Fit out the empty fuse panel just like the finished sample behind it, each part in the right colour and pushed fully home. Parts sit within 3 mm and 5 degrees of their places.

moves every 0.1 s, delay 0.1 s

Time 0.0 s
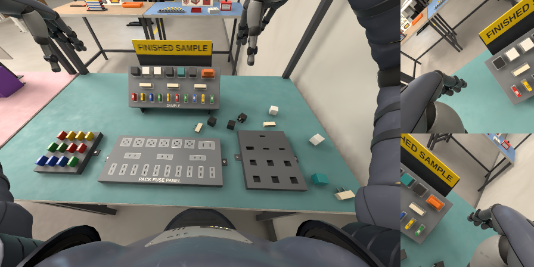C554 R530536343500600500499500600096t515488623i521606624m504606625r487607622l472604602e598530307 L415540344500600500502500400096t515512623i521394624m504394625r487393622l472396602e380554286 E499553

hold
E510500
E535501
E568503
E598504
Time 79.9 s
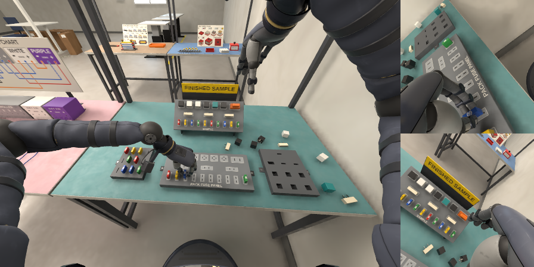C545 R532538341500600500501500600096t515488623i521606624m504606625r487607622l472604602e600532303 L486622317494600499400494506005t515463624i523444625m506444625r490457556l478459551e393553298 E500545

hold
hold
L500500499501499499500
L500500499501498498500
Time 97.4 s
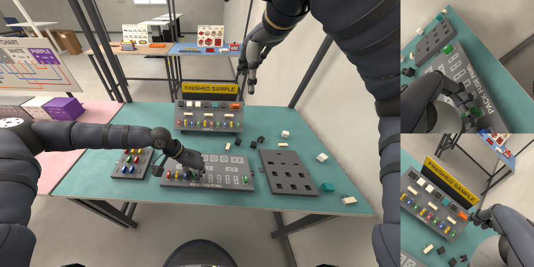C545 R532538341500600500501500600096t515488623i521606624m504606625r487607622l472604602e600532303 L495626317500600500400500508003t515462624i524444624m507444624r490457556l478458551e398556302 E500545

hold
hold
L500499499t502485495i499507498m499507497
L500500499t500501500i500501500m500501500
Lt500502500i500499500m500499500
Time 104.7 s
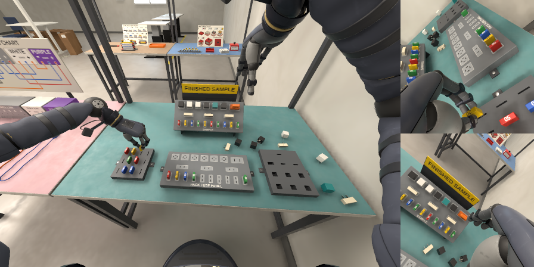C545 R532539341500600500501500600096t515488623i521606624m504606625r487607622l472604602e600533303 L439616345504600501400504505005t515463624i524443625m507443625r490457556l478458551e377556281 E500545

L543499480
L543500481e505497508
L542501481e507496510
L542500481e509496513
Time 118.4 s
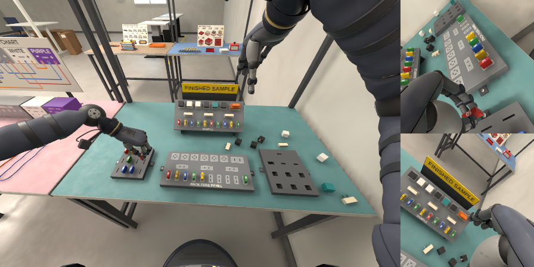C545 R532539341500600500501500600096t515488623i521606624m504606625r487607622l472604602e600533303 L445615333501600501400501500005t515464624i524444626m506444625r490458556l478458551e373554275 E500545

L543500489e510496517
L542500488
L543499489
L543501488
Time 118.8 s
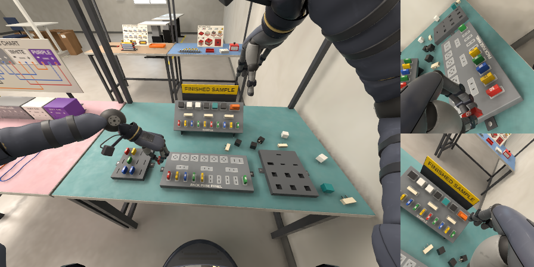C545 R533539341500600500501500600096t515488623i521606624m504606625r487607622l472604602e600533303 L461616329501600501400501500005t515464624i524444626m506444625r490458556l478458551e377553280 E500545

L543500488e518495523
L542500488e521493524
L542500489e524493525
L542500489
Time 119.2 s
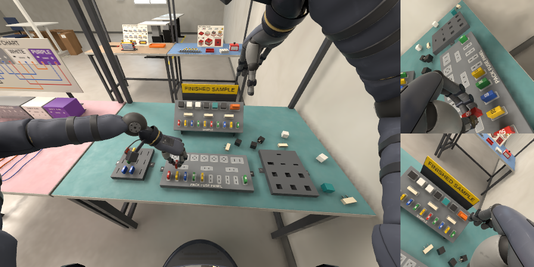C545 R532538341500600500501500600096t515488623i521606624m504606625r487607622l472604602e600532303 L482615323501600501400501500005t515464624i524444626m507444625r490458556l478458551e387549294 E500545

L542500489
L542501488
L542500488
L541501489e536493522
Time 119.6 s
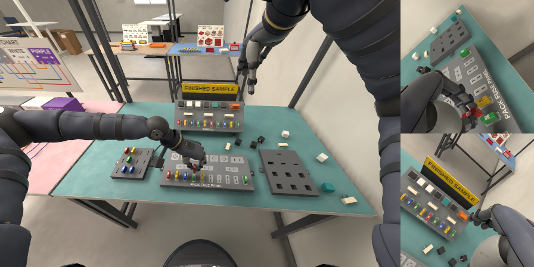C545 R532538341500600500501500600096t515488623i521606624m504606625r487607622l472604602e600532303 L501615318501600501400501500005t515464624i524444626m507444625r490458556l478458551e401548304 E500545

L535509490
L527516492
L515517496
L504513500
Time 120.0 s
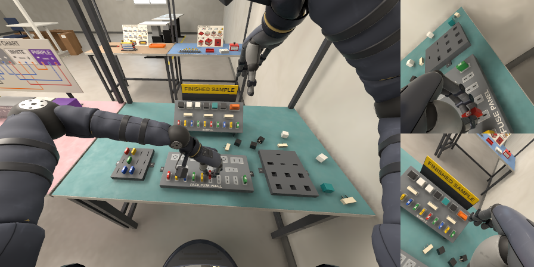C545 R532539341500600500501500600096t515488623i521606624m504606625r487607622l472604602e600533303 L512621315501600501400501500005t515464624i524444626m507444625r490458556l478458551e412550311 E500545

L499508500
hold
hold
hold
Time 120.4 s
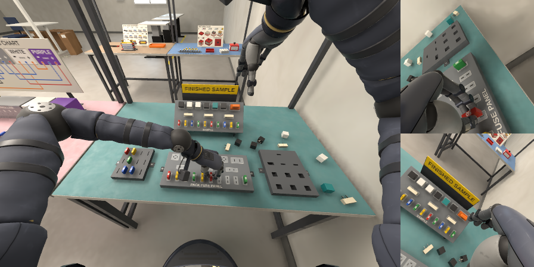C545 R532539341500600500501500600096t515488623i521606624m504606625r487607622l472604602e600533303 L513624315501600501400501500005t515464624i524444626m507444625r490458556l478458551e412551311 E500545

L500500501499501500500
L500500502
L500500501499501500500
hold
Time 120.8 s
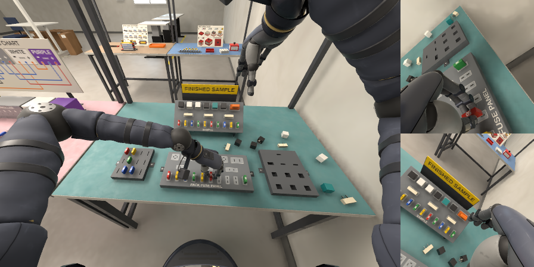C545 R532539341500600500501500600096t515488623i521606624m504606625r487607622l472604602e600533303 L513624315501600500400501501005t515464624i524444626m507444625r490458556l478458551e413552311 E500545

hold
hold
L500501500
L500501500500499501500
L500501500
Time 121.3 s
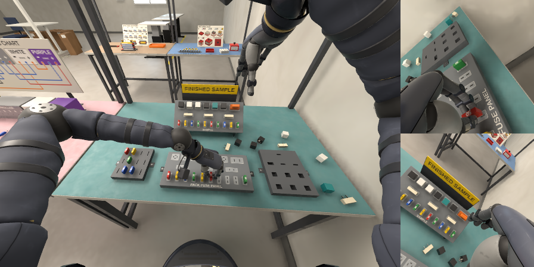C545 R532539341500600500501500600096t515488623i521606624m504606625r487607622l472604602e600533303 L513624315501600500400501501005t515464624i524444626m507444625r490458556l478458551e413552311 E500545

L500501500
L500502500
L500502500
L500503500
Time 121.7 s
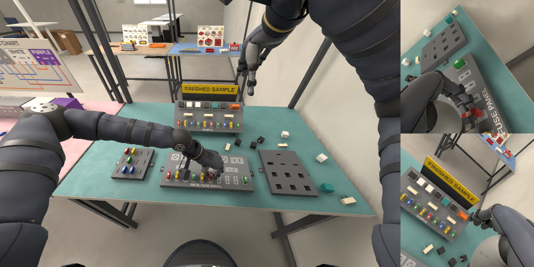C545 R532539341500600500501500600096t515488623i521606624m504606625r487607622l472604602e600533303 L513624315501600500400501501004t514464624i524445626m507444625r490458556l478458551e413552311 E500545

L500503500
hold
hold
L500503500t502485495i499507497m499507497r500499500
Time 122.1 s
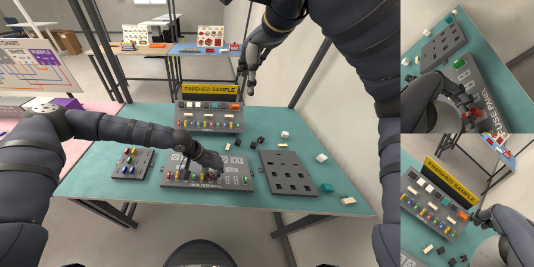C545 R532539341500600500501500600096t515488623i521606624m504606625r487607622l472604602e600533303 L513625315501600500400501501004t514464624i524445626m507444625r490458556l478458551e413552311 E500545

L500505500t503476490i498512495m499511495r500499501l500500501
L499505500t504470486i497515494m499514493
L499505500t504470486r499500500
L499506500l500500499
